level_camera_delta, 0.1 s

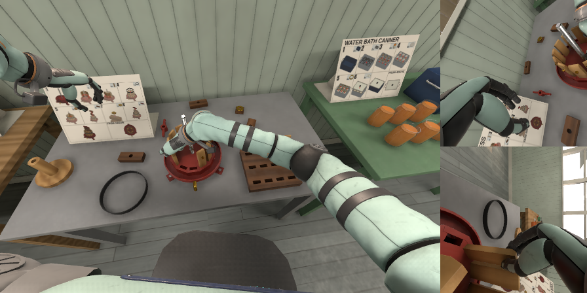R -181 477 332, -37 81 45, -81 -4 -58, 7, tips 13 29 105, 20 49 105, 6 50 105. L -353 279 351, -19 98 9, -44 0 -90, 27, tips 13 -20 104, 20 -59 105, 5 -59 105. Base. Camera 645, 0 81 59, 100 0 0

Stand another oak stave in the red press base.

R500500500500500500506t500497500i500503500m500503500 L500500500500500500499t500500500i500500500 B500500500
